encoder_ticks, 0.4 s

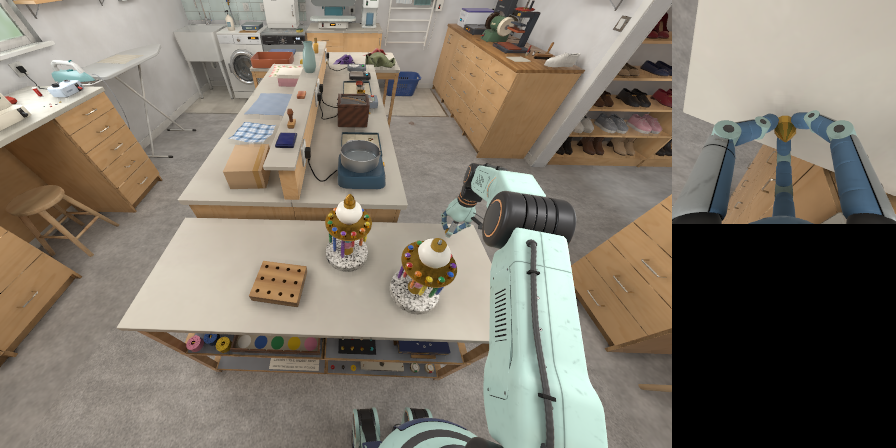R joints 19 61 49 3 61 -107, 622 -226 56, 0 0 -100, 6 100 0, 20, tips 0 -16 146, 16 9 146, -17 9 146. Torso joints 274. Base. Camera 52 209 742, 66 0 -75, 0 -100 0
2266,2747,2610,2079,2747,831,20,0,-16,146,16,9,146,-17,9,146,274,0,0,2048

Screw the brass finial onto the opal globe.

2249,2560,2825,2075,2721,660,5,0,-2,138,-5,-3,133,4,-3,133,274,0,0,2048
